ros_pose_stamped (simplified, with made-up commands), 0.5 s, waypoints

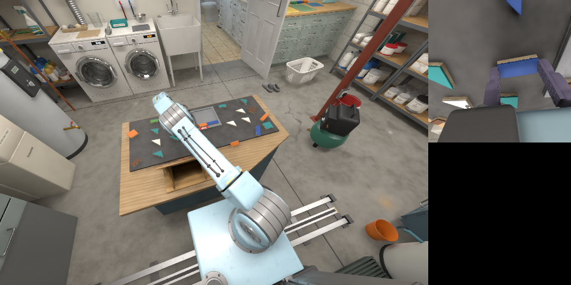R 725 202 29, 0 0 -100, 8 -100 0, 50. Base. Camera 10 161 744, 57 -19 -80, -32 -95 0
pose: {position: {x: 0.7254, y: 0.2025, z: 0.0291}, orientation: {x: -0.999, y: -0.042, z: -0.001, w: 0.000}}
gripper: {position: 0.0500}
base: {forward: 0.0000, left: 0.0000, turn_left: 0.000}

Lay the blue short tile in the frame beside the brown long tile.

pose: {position: {x: 0.7244, y: 0.1989, z: 0.0450}, orientation: {x: -0.999, y: -0.040, z: -0.001, w: 0.000}}
gripper: {position: 0.0441}
